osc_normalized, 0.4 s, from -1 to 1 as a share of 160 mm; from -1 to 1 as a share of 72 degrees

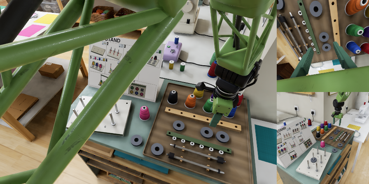R 906 -234 136, -1 0 -100, 98 21 -1, 63. Camera 462 -209 683, 55 40 -73, 54 -84 -6

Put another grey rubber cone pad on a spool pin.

[0.101, -0.350, -0.168, 0.000, 0.000, 0.000, -0.21]
